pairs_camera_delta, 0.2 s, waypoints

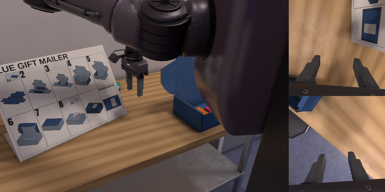R 517 -49 910, -1 89 46, 25 -44 86, 40. L -37 -24 853, 0 89 46, -58 -38 72, 60. Base. Camera 498, 1 -89 -46

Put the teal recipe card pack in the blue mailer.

R: position x=+0 y=+1 z=+0 rotation rx=+0.0 ry=-0.2 rz=+0.1 | L: position x=+0 y=+0 z=+0 rotation rx=+0.0 ry=+0.1 rz=-0.2 | base forward=+36 left=+70 turn_left=-7.2
